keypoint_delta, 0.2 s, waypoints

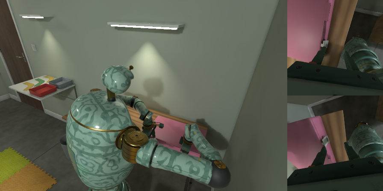R 258 759 698, -3 98 22, -46 18 -87, 58. L 62 758 802, 19 98 8, -46 16 -87, 58. Base. Camera 877, 0 47 89, 100 -1 0

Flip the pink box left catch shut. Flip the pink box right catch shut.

R497471493502500505495502491 L497472492495502494502500508
